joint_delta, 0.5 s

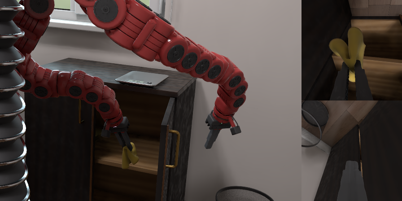R joints 30 20 -21 1 5 -22 -81, 637 -1 629, 4 42 -91, -100 9 0, 0. L joints -12 -9 15 31 4 -24 79, 420 209 565, 47 15 -87, -68 68 -26, 10. Torso joints 601. Camera -186 -1064 1144, 46 85 -27, 89 -46 7

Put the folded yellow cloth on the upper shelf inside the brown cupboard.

R520503488496495501508501 L512499506505510496497496 T469
